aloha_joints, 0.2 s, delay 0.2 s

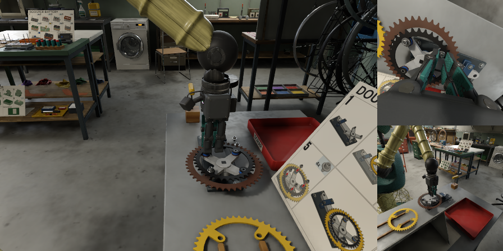R joints 146 -13 -47 119 43 -53 -17, 555 -485 967, 0 0 -100, 77 64 0, 17. Torso joints 506. Base. Camera 75 -714 1312, 74 47 -48, 53 -85 0
[2.554, -0.234, -0.823, 2.083, 0.745, -0.925, -0.295, 0.15, 0.506, 0.000, 0.000, 0.000]

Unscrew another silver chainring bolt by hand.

[2.546, -0.246, -0.852, 2.101, 0.767, -0.932, 0.395, 0.15, 0.505, 0.000, 0.000, 0.000]
